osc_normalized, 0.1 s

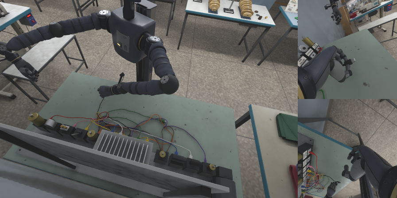R 656 -242 153, -24 91 -34, 9 -33 -94, 10, tips 18 29 107, 18 65 108, 6 43 74, -10 41 66, -22 40 59. L 397 77 41, -4 -37 -93, -63 73 -27, 5, tips 18 -33 106, 18 -60 108, 7 -46 62, -10 -43 56, -22 -42 50. Base. Camera 684 677 862, -46 -34 -82, -65 76 5

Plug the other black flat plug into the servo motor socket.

[0.000, 0.000, 0.000, 0.000, 0.000, 0.000, 0.78, 0.000, 0.000, 0.000, 0.000, 0.000, 0.000, 0.000, 0.000, 0.000, 0.000, 0.000, 0.000, 0.000, 0.000, 0.000, -0.008, 0.014, 0.002, -0.012, -0.006, -0.023, 1.00, 0.000, 0.000, 0.000, 0.000, 0.000, 0.000, 0.000, 0.000, 0.000, 0.000, 0.000, 0.000, 0.000, 0.000, 0.000, 0.000, 0.000, 0.000]
